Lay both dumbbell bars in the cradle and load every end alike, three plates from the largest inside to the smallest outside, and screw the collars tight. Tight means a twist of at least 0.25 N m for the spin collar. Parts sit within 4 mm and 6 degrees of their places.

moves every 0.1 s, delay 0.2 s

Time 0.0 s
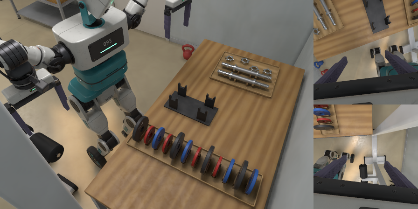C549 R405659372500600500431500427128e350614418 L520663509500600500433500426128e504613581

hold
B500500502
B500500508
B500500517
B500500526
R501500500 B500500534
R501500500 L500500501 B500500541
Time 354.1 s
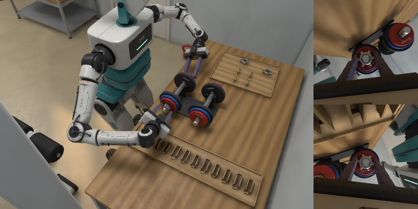C549 R505725440528537589427448544055e414713396 L540725494472537411575450456055e531699623

R500498500509501515500 L500499500491501484500
R500498500509501515500 L500499500491501485500
R500498500509501515500 L499499500491501485500
R501498500509501514500 L499499500491501485500
R501498500507501512500 L498499500493501488500e491509502
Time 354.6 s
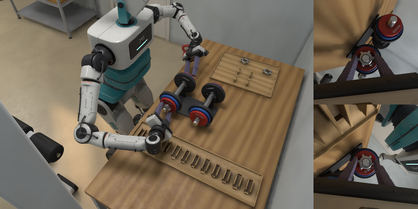C549 R505725440518527595447422532055e421714396 L540725494482527405556423468055e525701626

R501499500505501509500 L499499500495501491500e494506501
R501499500 Le496504500
R501499500501501501500
hold
L498499500500501499500
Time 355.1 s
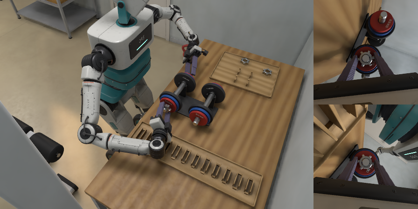C549 R505724440515521597459413525055e423715396 L540725494485521403545414474055e521705627

hold
R500500500500500500500 L500500500500500500500
hold
hold
hold
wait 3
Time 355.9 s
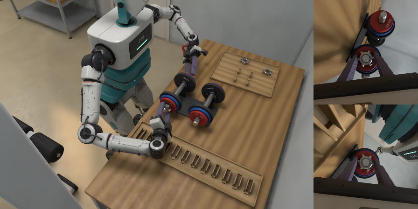C549 R505724440514521597459412525055e423715396 L540725494485521403544414475055e521705627

hold
R500500500500500500515 L500500500500500500515
hold
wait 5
R500500500499500498500 L499500500501500502500
R500499500496501494500 L499500500503501505500
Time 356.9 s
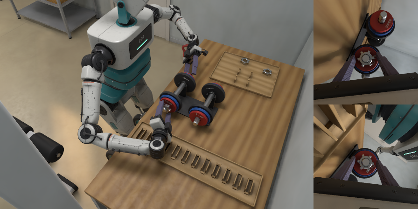C549 R505724440514521597459412525070e424715396 L540725494485521403544414475070e521705627

R500500500494501490500 L499500501506501509500
R501500500492500487500 L499500501508500513500
R501501499491500485500 L499500500509500515500
R501501499491500484500 L500500501510500515500
R500500500491500485500 L500501501510500515500
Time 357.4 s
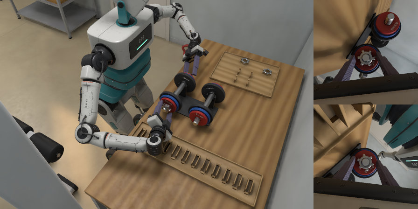C549 R505725440520529593443426535070e420714395 L540725494480529406560428465070e527699626

R500500500491500485500 L500501501509500516500
R501500499491500484500 L500500500509500516500
R501500499491500484500 L499500500509500515500
R500500500491500485500 L499500500509500515500
R500500500491500485500 L500500500509500515500
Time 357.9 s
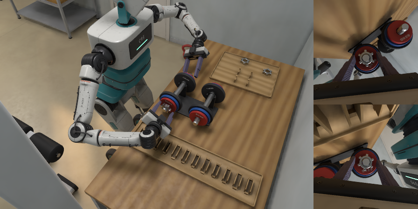C549 R506725439531538587424454546070e413712396 L540725494469538413577456454070e533699622

R500500499491500485500 L500500501509500515500
R500500499491500485500 L499500500509500515500
R500500500491500485500 L499500500509500515500
R501500500491500485500 L499500500509500515500
R501500500491500485500 L500500500510500515500
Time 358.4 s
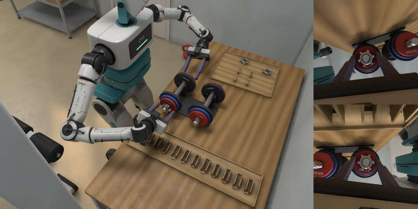C549 R506725439543543580416487552070e404711397 L539725494457542420585489449070e538701616

R500500500491500485500 L500500500510500515500
R500500500491499485500 L499500501509500516500
R500500499491499485500 L499500501509499515500
R501500499491500484500 L500500500509499515500
R500499500492500484500 L500500500509500515500
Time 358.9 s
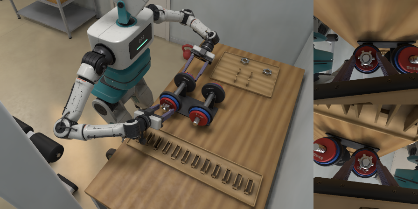C549 R506725439555542572416522551070e396712401 L539725494445542428583524450070e542704609

R500499500491500485500 L499500500509500515500
R501500499491500485500 L499500500509500515500
R501500500491500485500 L499500500509500515500
R501500500491500485500 L500499500509500515500
R500500500491500485500 L500499501509500515500
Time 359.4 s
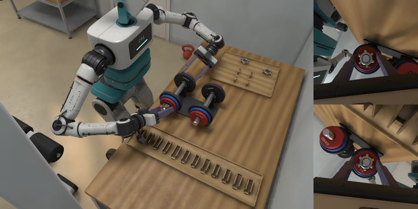C549 R506725439567536565428554544070e390719410 L539725494433536435571556458070e545706603

R500500500491500485500 L500500500509500515500
R500499500491500485500 L500500500510500515500
R501499500491500485500 L499500500509500515500
R501500500492499487500 L499499500508500513500
R500500500494499490500 L499499500506500510500
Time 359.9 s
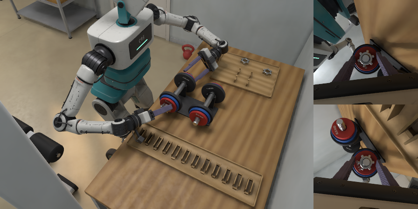C549 R506725439576526560448579532070e387727422 L539725495424526440551581470070e548708597

R500500500497500494500 L500500499504499506500
hold
R500500500 L500500500500500500500
R500500500500500500460 L500500500500500500460
R500500500500500500460 L500500500500500500460
R500500500500500500460 L500500500500500500460
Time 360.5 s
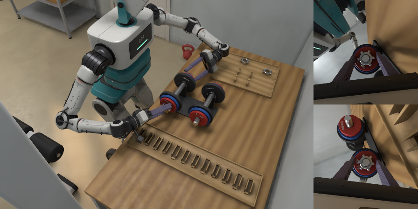C549 R507725439578521559456586527070e386729426 L539725495422522441542587476070e548708595

R500500500500500500460 L500500500500500500460
R500499500500500500490 L500500500500500500490
R500499500501500502490 L500500500498500498490
R500499500503500505490 L500500500496500494490
R500499500505500509500 L500500500494500490500
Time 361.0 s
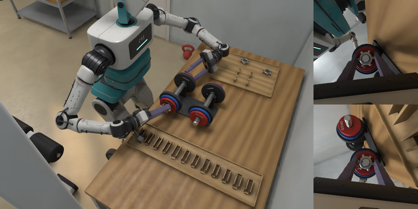C549 R506725439578522559455585527055e386729425 L538725495422522441543587475055e548708595

R500499500508500513500 L501500500492500487500
R500499500509500515500 L501500500491501486500
R500499500509500515500 L501500500491501485500e498493510
R500499500509500515500 L501500501491500485500
R500499500509500515500 L501500501491500485500
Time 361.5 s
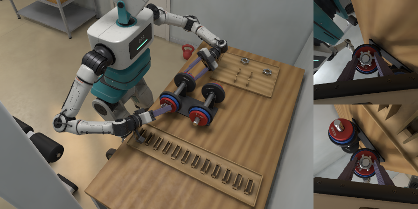C549 R506726439571531563436567539055e388723415 L539725494429532437563569464055e547706600

R500499500509500515500 L501500500490501485500
R500499500509500515500 L501500500490501485500
R500499500509500515500 L501499500491501485500
R500499500509500515500 L501499500491501485500
R500499500509500515500 L501499500490501485500
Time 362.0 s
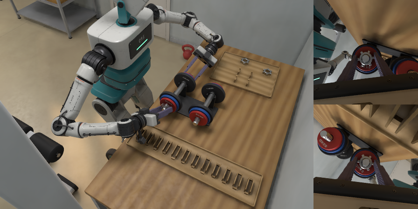C549 R506726439560539569421537548055e393715405 L539726494439540431579540454055e544704606

R500499500509500515500 L501499500490501485500
R500499500509500515500 L501499500490501485500
R500499501509500515500 L501499500490501485500
R500499500509500515500 L500499500490501485500
R500499500509500515500 L500499500490501485500
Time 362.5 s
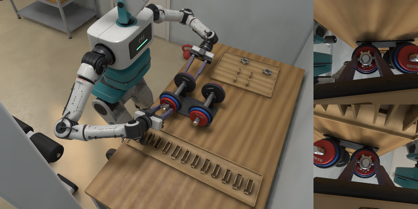C549 R506725440548542577414503552055e400710398 L539726494452543424586506449055e540702613

R500499500509501515500 L500499500491501485500
R500499500509501515500 L500499500491501485500
R500499501509500515500 L500499500491501485500
R500499501509501515500 L500499500491501485500
R500499501509501515500 L500499500491501485500
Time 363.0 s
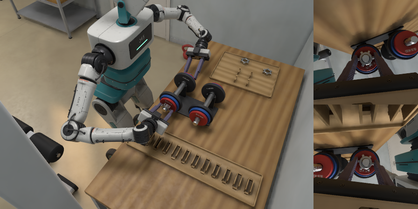C549 R506725440535541584419469549055e409710395 L539726494465541416583471451055e535700619

R500498501509501515500 L500499500491501485500
R500498501509501515500 L500499500491501485500
R500498501509501515500 L500499500491501485500
R500498501509501515500 L500499500491501484500e492499507
R500499501509501515500 L500499500491501484500e492501506
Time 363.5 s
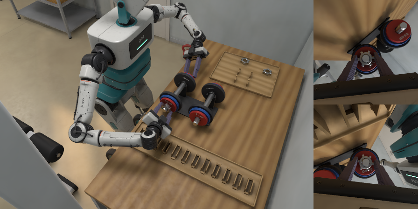C549 R505725440524534591433439541055e416712395 L540725493476534409570441459055e530699624

R500499501509501515500 L500499500491501485500e490505505
R500498501509501515500 L499499500491501485500
R500499501508501513500 L499499500492501486500
R500499501506501510500 L499499501494501489500
R500499500504501506500 L499499501497501494500
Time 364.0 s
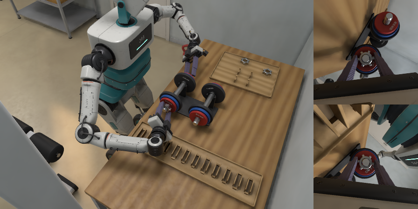C549 R505725440516524596453416528055e422713395 L540725493484523404549418472055e524702627

hold
L499500501500501499500
hold
R500500500500500500500
hold
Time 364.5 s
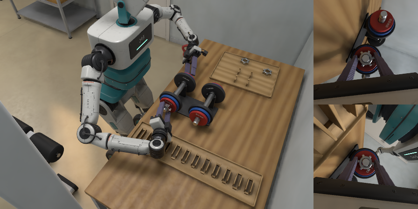C549 R505725440515521597458413526055e423714395 L540725493485521403544414475055e522704627

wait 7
R500500500500500500515 L499500501501501500515
hold
hold
hold
hold
hold
R500500500499500499500 L500500500500501501500
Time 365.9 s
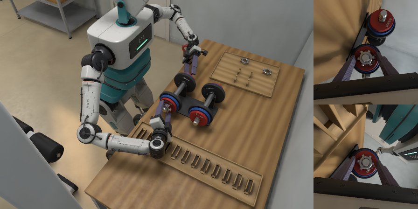C549 R505725440515521597458413526070e423714395 L540725493485521404544414474070e522704627

R500499500498500496500 L500500500502500504500
R500499500496501493500 L500500501505500508500
R500500499493501489500 L500500501507500511500
R501500499491500486500 L500501500509500514500
R501500500491500484500 L500501500509500516500
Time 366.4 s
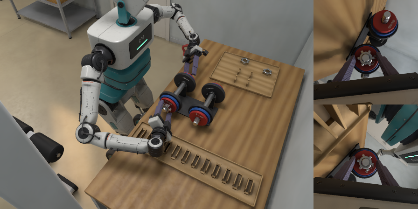C549 R505724440518526595449420532070e421713395 L540725493482526405553421468070e525700626

R500501500491500484500 L500500501509500516500
R500500500491500485500 L499500501510500515500
R500500499491500485500 L499500500510500515500
R500500500491500485500 L499500500509500515500
R501500500491500485500 L500500500509500515500
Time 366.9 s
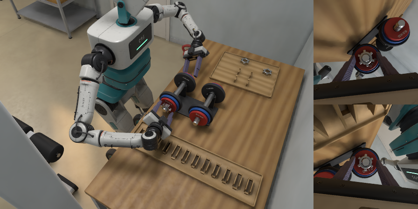C549 R505725440527536589429445544070e414711395 L539725494472536411573448456070e532698623

R501500500491500484500 L499500500509500515500
R500501499491500484500 L499500500509500515500
R500500499491500485500 L499500500509500516500
R501500500491500485500 L499500501509500516500
R501500500491500485500 L499501501509499515500
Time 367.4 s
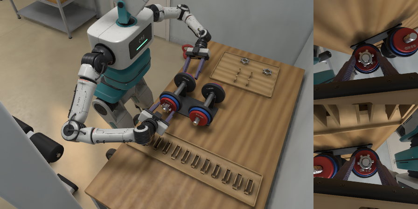C549 R506725440539541582417477551070e406709396 L539725494461542418584480449070e537700617

R500500499491500485500 L500501500509499515500
R500500499491500485500 L499500500509500515500
R501500499491500485500 L499499500509500515500
R501500499491500485500 L499500500509500515500
R501500499491500485500 L500500500509500515500
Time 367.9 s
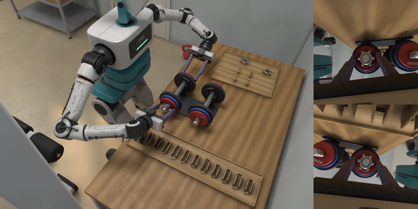C549 R506725439552542574415512552070e398709399 L539725494449542425585515450070e541703611

R500499500491499485500 L500500500510500515500
R500500500491499485500 L499500500509500515500
R501500500491500484500 L499500501509500515500
R501499500491500484500 L500500501509500515500
R500499500491500485500 L500499500509500515500
